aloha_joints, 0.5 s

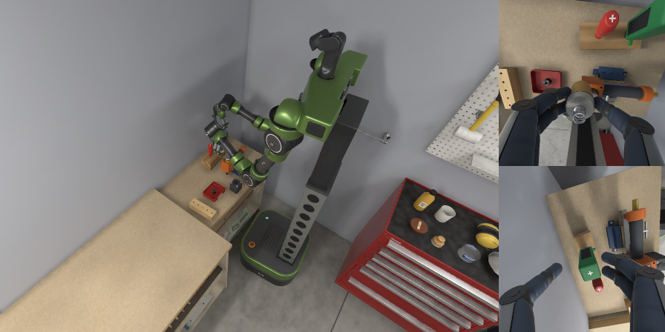R joints -9 17 94 -17 -75 -156, 625 -164 1014, 0 0 -100, -96 28 0, 57, tips 0 -38 145, 12 36 146, -12 37 147. L joints -18 12 98 39 -98 111, 506 9 991, 1 0 -100, -12 -99 0, 30, tips 0 24 145, 12 -23 146, -12 -23 146. Torso joints 750. Base. Camera -116 1002 2218, 25 -60 -76, -88 -47 8
[-0.319, 0.216, 1.704, 0.685, -1.707, 1.937, 0.24, 0.000, 0.024, 0.145, 0.012, -0.023, 0.146, -0.012, -0.023, 0.146, -0.162, 0.305, 1.649, -0.292, -1.316, -2.715, 0.45, 0.000, -0.038, 0.145, 0.012, 0.036, 0.146, -0.012, 0.037, 0.147, 0.750, 0.000, 0.000, 0.000]

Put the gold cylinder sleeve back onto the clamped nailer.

[-0.402, 0.147, 1.741, 0.667, -1.637, 1.983, 0.12, 0.000, 0.013, 0.142, 0.012, -0.015, 0.143, -0.012, -0.014, 0.143, -0.162, 0.306, 1.647, -0.292, -1.314, -2.714, 0.46, 0.000, -0.038, 0.145, 0.012, 0.037, 0.146, -0.012, 0.037, 0.147, 0.751, 0.000, 0.000, 0.000]
